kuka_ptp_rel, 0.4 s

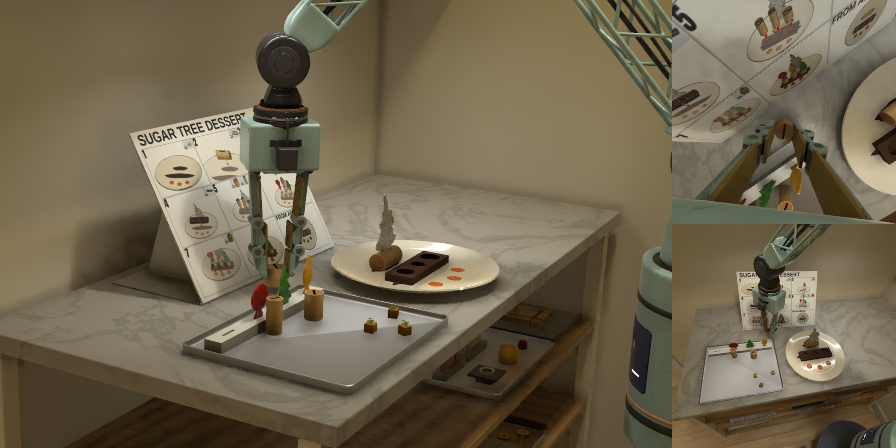R joints -10 37 103 0 40 80, 785 136 53, 1 0 -100, -94 -35 -1, 34. Torso joints 19. Base. Camera 583 1933 608, 6 -96 -26, -100 -7 4

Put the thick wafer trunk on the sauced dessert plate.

PTP_REL {A1 0.63, A2 -3.93, A3 2.82, A4 -0.01, A5 1.68, A6 6.22}
GRIP(31.5)
